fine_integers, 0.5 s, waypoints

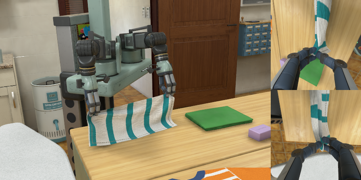R 245 -641 987, -1 0 -100, 78 -63 0, 0, tips 0 7 141, 12 24 146, -12 24 146. L 469 -361 987, 25 -22 -94, -73 59 -34, 0, tips 0 7 143, 12 -6 146, -12 -6 145. Camera 853 -1560 1404, -39 87 -30, 92 40 -4
24519,-64082,98680,-28296,-13590,74,0,0,688,14082,1151,2371,14579,-1151,2375,14572,46896,-36051,98663,-12805,26798,-4712,0,0,705,14254,1152,-577,14554,-1152,-592,14538

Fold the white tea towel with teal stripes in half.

32120,-70267,100763,-28320,-13549,3,0,0,1945,13224,1151,926,14146,-1151,879,14070,54543,-42134,100721,-12153,25458,-7274,78,0,-866,13428,1152,757,13872,-1152,945,13751
